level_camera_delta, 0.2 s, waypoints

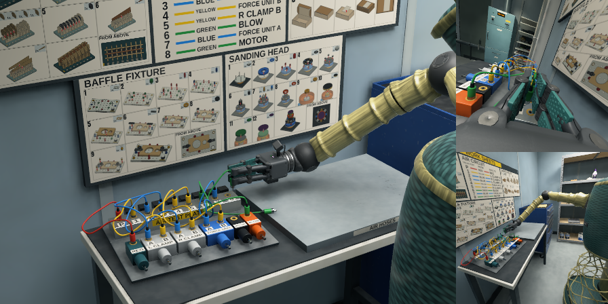R 7 814 1671, -90 2 -43, -43 0 91, 12. Base. Camera 931, -1 41 91, 100 2 0

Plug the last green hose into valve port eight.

R489508510500501500488 B500500500
